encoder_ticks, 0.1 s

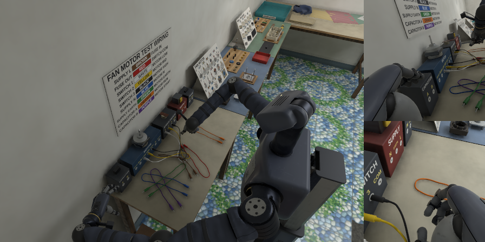R joints 86 50 -118 104 -129 84 2, 531 -341 70, 45 5 -89, -25 -95 -18, 10, tips 18 29 107, 18 65 108, 7 43 74, -10 40 66, -21 39 59. L joints 64 32 -56 28 132 -85 -75, 637 243 153, -16 -58 -80, -44 77 -47, 96, tips 15 12 123, 21 -106 124, 4 -106 125, -13 -107 122, -28 -104 102. Torso joints 733. Camera 187 613 1166, 25 -66 -70, -93 -37 1
3030,2612,708,3234,584,3007,2069,10,18,29,107,18,65,108,7,43,74,-10,40,66,-21,39,59,2780,2407,1409,2368,3553,1078,1191,96,15,12,123,21,-106,124,4,-106,125,-13,-107,122,-28,-104,102,733

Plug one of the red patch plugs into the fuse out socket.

3007,2539,699,3246,607,3099,2159,10,18,29,107,18,65,108,7,44,73,-10,40,66,-21,39,59,2780,2411,1409,2376,3554,1081,1196,96,15,12,123,21,-106,124,4,-106,125,-13,-107,122,-28,-104,102,732
